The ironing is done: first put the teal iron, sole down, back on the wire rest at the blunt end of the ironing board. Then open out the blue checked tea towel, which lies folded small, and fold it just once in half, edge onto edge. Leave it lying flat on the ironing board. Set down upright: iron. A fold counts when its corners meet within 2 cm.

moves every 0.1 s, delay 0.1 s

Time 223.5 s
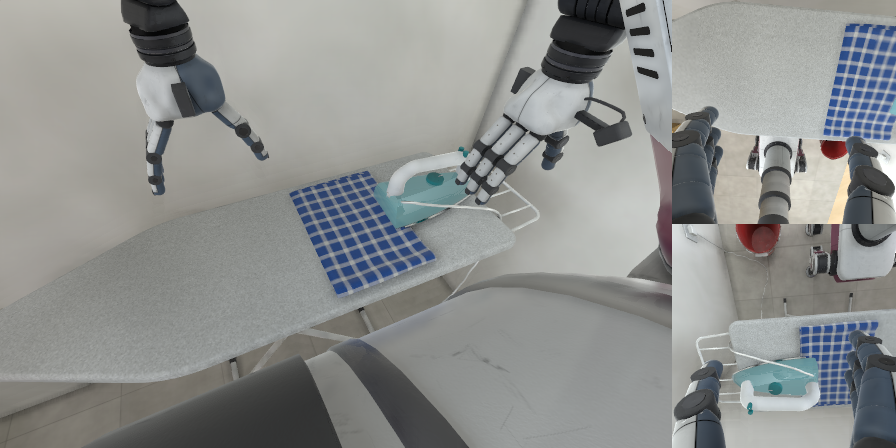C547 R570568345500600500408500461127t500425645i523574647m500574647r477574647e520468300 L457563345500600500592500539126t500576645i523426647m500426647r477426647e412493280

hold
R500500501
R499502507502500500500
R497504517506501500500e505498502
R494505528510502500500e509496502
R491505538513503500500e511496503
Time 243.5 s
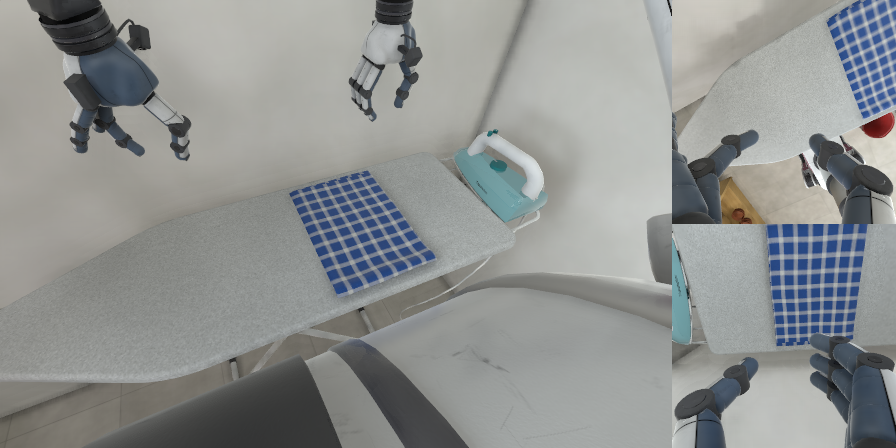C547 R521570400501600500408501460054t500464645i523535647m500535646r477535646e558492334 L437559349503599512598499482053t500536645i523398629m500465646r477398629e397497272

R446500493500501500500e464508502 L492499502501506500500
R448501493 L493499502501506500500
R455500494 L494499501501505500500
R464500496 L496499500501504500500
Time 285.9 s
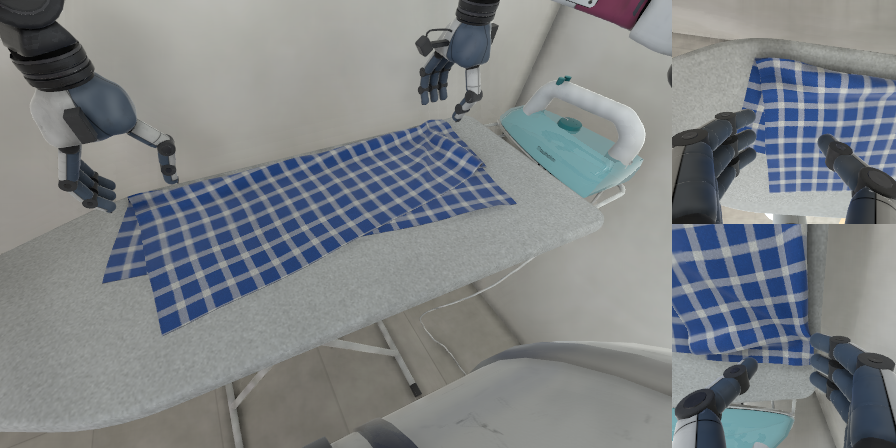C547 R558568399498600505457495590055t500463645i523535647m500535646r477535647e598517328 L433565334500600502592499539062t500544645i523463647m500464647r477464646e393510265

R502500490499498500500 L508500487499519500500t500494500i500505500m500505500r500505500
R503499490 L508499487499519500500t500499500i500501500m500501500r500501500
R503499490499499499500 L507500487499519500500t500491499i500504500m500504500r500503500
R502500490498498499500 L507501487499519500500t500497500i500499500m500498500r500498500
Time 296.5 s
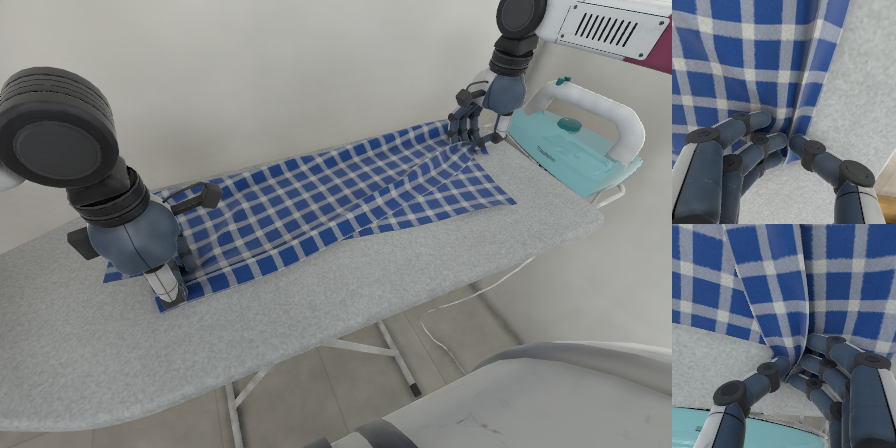C547 R574584388499600501444499583007t500499642i523530646m500524646r477510646e615524318 L450584307500600500551500414001t500514641i523479645m500496644r477493644e385522261

Rt500508496i500493499r500494498 Lt500493498i500503500m500508498r500503500
Rt500506497i500495499m500493498r500496499 Lt500492498i500503500m500509498r500503500
Rt500506497 Li500503500
Lt500491497i500503499m500510497r500502499
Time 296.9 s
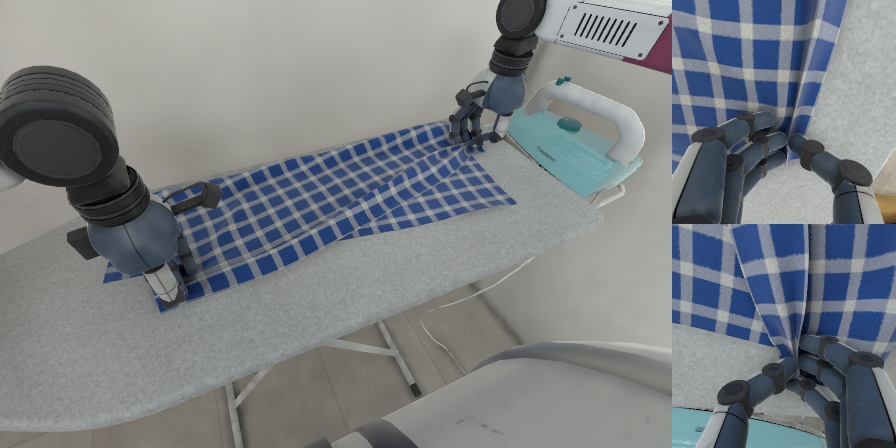C547 R574584388499600501445499583000t500504640i523523645m500522646r477504644e614524319 L450584306500600500551500414000t500513642i523482645m500495646r477496644e385522261

Rt500506497m500492499 Li500503499m500511497r500502499
Rt500506497i500498500r500498500 Lr500502500
Lt500490496
Rt500507497i500497500m500491498 Li500501500
Li500501500m500511496r500502500
Rt500507496m500490498r500499499
Rt500507496r500498499 Li500501500m500512496
Ri500498500 Lt500489496
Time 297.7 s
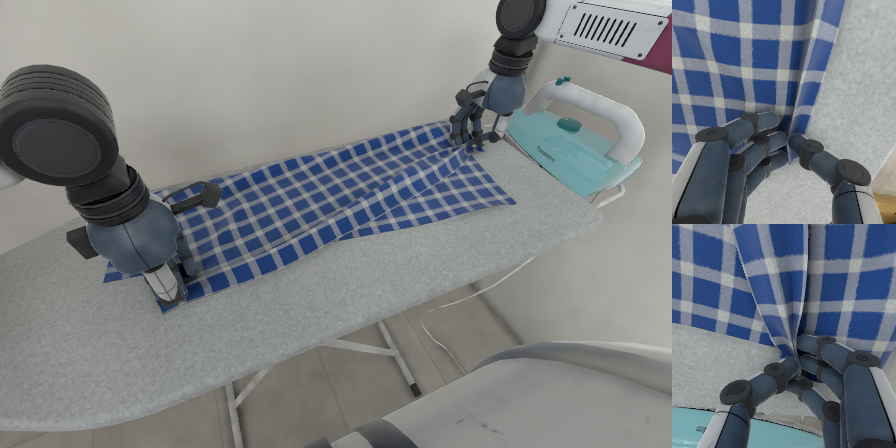C547 R574584388500600501445499583000t500505641i523521645m500523646r477500643e614524319 L450584306500600500551500414000t500513643i523486644m500496646r477500644e385522261

Li500501500
R501502500t500507496 L500502501
R500494500i500498499 L500494503i500501500
R499486499 L499486505t500488495r500501499
R497479499t500507496m500489497 L498479505i500501500m500513495
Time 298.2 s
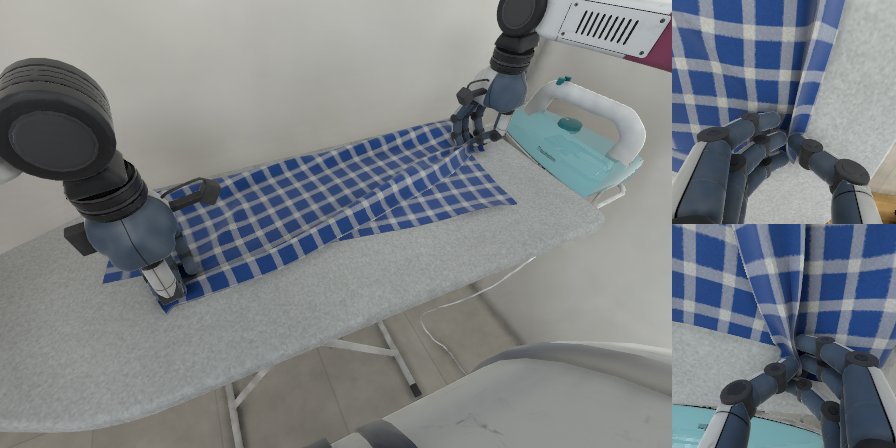C547 R574582387500600500445500583000t500506641i523520645m500523647r477500643e614523318 L450582307500600500551500414000t500513643i523487644m500495647r477500644e385521260

R497477499i500499500 L498477504i500501500r500502500
R498478500 L498477506
R498477498500500500500 L497476507500501501500i500501500
R498470493503502501500 L494470506503502502500t500490496i500501500
